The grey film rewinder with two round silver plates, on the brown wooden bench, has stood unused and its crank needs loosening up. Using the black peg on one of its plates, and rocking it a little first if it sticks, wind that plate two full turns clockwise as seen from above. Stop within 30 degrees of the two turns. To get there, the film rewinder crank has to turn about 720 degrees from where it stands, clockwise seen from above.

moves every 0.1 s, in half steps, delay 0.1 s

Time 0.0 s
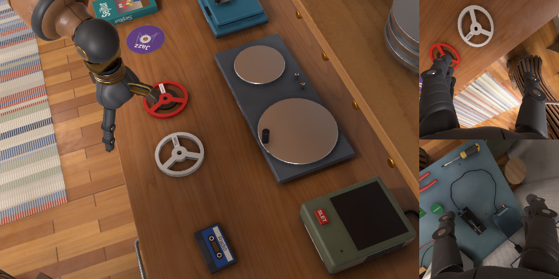C558 R414666177534591523593471478126t500425645i523574647m500574647r477574647e327646205 L439697389500600500454500411126t500576645i523426647m500426647r477426647e372609434

hold
Lr500498499
Lr500490495
Lr500486493
Lr500480489
Lr500484491
Lr500487491
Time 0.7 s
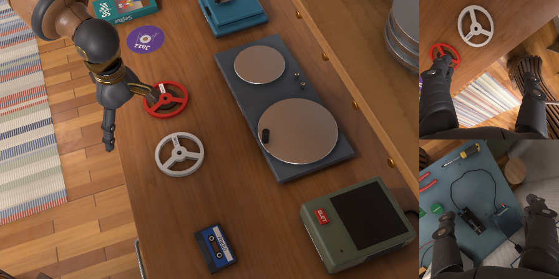C558 R414666177534591523593471478126t500425645i523574647m500574647r477574647e327646205 L439697389500600500454500411126t500576645i523426647m500426647r477407637e372609434

Lr500491492
hold
Lt500499500i500501500m500501500
R501498498498502496500 L512500500497492494500t500491500i500509500m500509500
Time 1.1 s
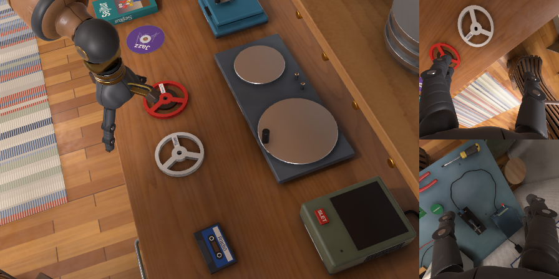C558 R414666177534591523593471478126t500425645i523574647m500574647r477574647e327646205 L439697389500600500454500411126t500576645i523426647m500426647r477399630e372609434

R506496494496504491500 L531502502493482484500t500488500i500512500m500512500
R509494492495506485500 L552502502490472473500t500489500i500511500m500511500r500499500
R515494490493508480500 L571504501487462467500t500491500i500511500m500511500
R516494488492508477500 L581506500483456465500t500492500i500511500m500511500
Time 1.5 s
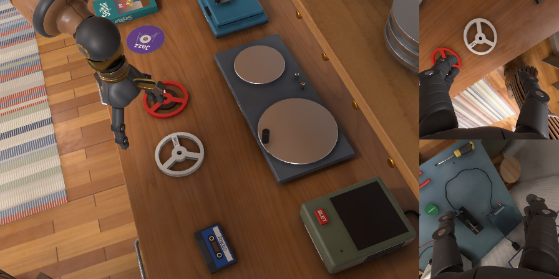C558 R416665175542589519589463475126t500425645i523574647m500574647r477574647e324649205 L448697390515599496470501405108t500564645i523438647m500438647r477397628e372608434

R517492487492508477500 L585506500480454463500i500511500m500511500
R516494488492508477500 L589506502480454463500t500494500i500511500m500511500
R517494487491508476500 L593508502480456463500t500494499i500511500m500511500
R517496487491510476500 L598508501477456464500t500493499i500511500m500511500
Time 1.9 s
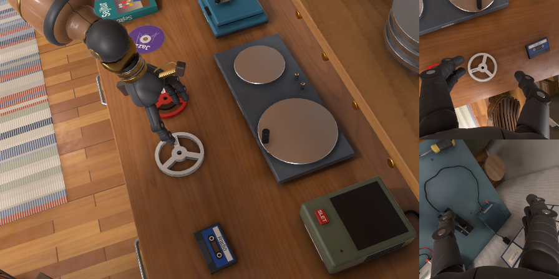C558 R420663172558581511580446473126t500425645i523574647m500574647r477574647e319653205 L468698390543590492503490401088t500557646i523451647m500451647r477397629e368625429

R517494487492510477500 L604508500474454465500t500492499i500512500m500512500
R517494487492508477500 L607510499473456466500t500491500i500512500m500512500
R517496487492508477500 L611510499473458466500t500490500i500512500m500512500
R516496488491508479500 L607508499473464471500t500490500i500512500m500512500
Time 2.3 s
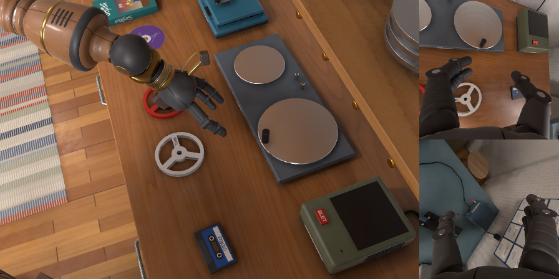C558 R424662169572570502567432471126t500425645i523574647m500574647r477574647e314657207 L491700391566575494529467410067t500549645i523464647m500464647r477397629e372644413

R513496489492508482500 L593508498477472475500t500490500i500513500m500513500
R511496493495506485500 L572506500481478480500t500489500i500513500m500513500
R506498497497504489500 L551504499486486488500t500488500i500512500m500512500
R503496499498502492500 L531500499492492493500t500488500i500506500m500506500
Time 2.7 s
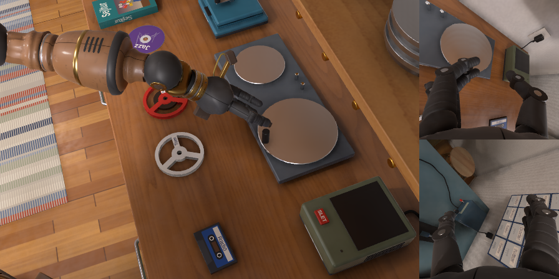C558 R428661167580559494556422472126t500425645i523574647m500574647r477574647e312659209 L512702391579562497539446425038t500537645i523480647m500480647r477397629e382649399

R500498500 L512498500498496496500t500488500i500505500m500505500
Lt500488500
L498500499t500487500
Lt500495499i500504499m500504499
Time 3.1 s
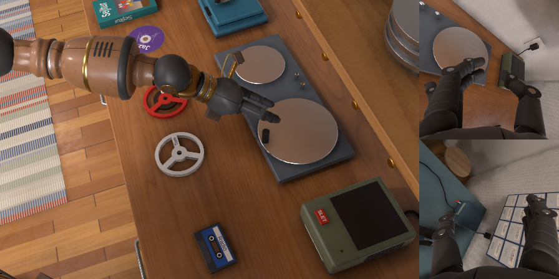C558 R428661167581558494554421472126t500425645i523574647m500574647r477574647e311659209 L513702391580560497539445427021t500524645i523485647m500485647r477397629e383649397

Lt500499500i500500499m500500499
Lt500496499i500502499m500502499
Lt500496500i500498500m500498500
hold
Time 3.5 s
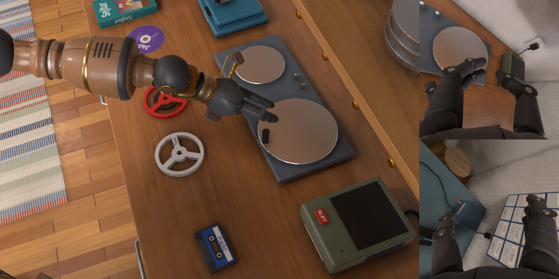C558 R428661167581558494554421472126t500425645i523574647m500574647r477574647e311659209 L513702391580560497539445427015t500519645i523486646m500486646r477397629e383649397

Re504506498 L499498502e499506506
R500498500 Le498510508
Re505510496 Le498510508
R500496500e505510496 Le499510506
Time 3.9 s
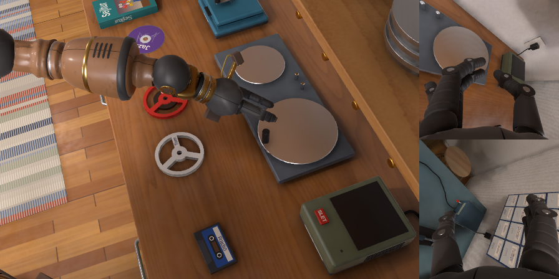C558 R428661167581558494554421472126t500425645i523574647m500574647r477574647e312661208 L513702391580560497539445427015t500517645i523485646m500485646r477397629e382651398

Re505512496 Le500512509
Re505514496 L500498500e500514509
Re506514494 Le499516511
Re506516494 Le499516511
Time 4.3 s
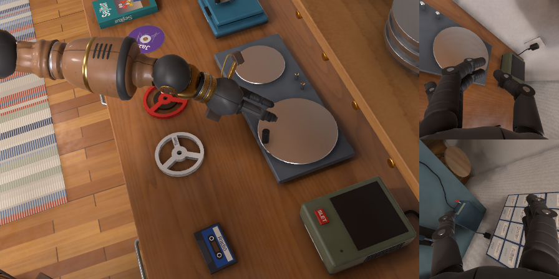C558 R428661167581558494554421472126t500425645i523574647m500574647r477574647e313664207 L513702391580560497539445427015t500517645i523485646m500485646r477397629e382654400

Re508518493 Le499516513
Re508518493 Le499518513
Re509520492 Le499520513
Re509520492 Le499520513
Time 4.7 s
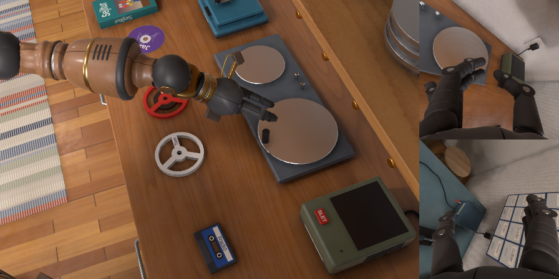C558 R428661167581558494554421472126t500425645i523574647m500574647r477574647e315668206 L513702391580560497539445427015t500517645i523485646m500485646r477397629e382658403

R498498499e509522492 Le500520516
Re512522491 Le500520516
Re514522492 Le501522514
Re514522492 L500496500e503522515
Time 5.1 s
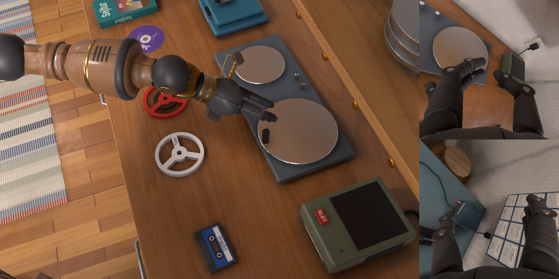C558 R428661166581558494554421472126t500425645i523574647m500574647r477574647e317673204 L513702391580560497539445427015t500517645i523485646m500485646r477397629e382663406

Re515524490 Le503522515
Re515524490 Le503522515
Re517522491 Le503522515
Re517522491 Le504522514
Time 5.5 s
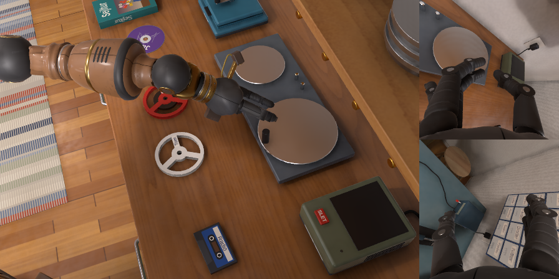C558 R428661166581558494554421472126t500425645i523574647m500574647r477574647e320679202 L513701391580560497539445426015t500517645i523485646m500485646r477397629e383668410

Re517522491 Le504522514
Re517522491 Le504522514
Re518520492 Le505522512
Re518520492 Le505522512
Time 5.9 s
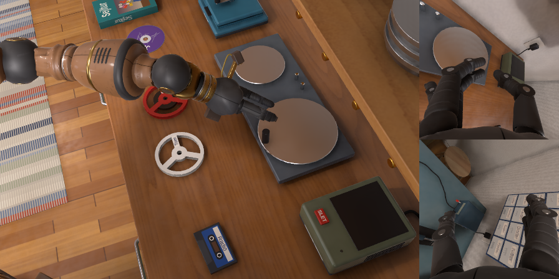C558 R428661166581558494554421472126t500425645i523574647m500574647r477574647e324684200 L513701391580560497539445427015t500517645i523485646m500485646r477397629e384673413

Re518520492 Le505522512
Re518520492 Le506522510
Re518518492 Le506522510
Re517518494 Le505522507
